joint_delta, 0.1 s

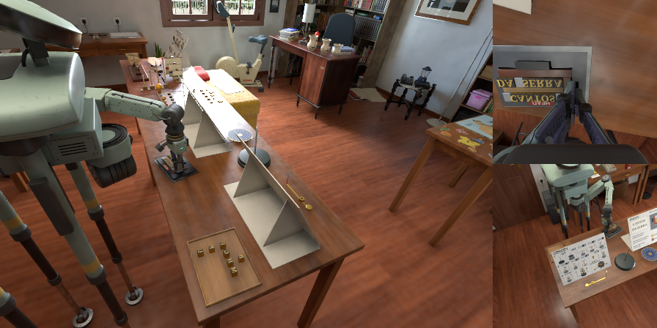R joints -111 103 85 143 -102 -82 -46, 454 180 49, -1 -1 -100, 25 -97 0, 0. Torso joints 613. Base. Camera 307 -720 746, 37 71 -60, 90 -42 6

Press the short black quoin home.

R501498505501506502499501 B500500500
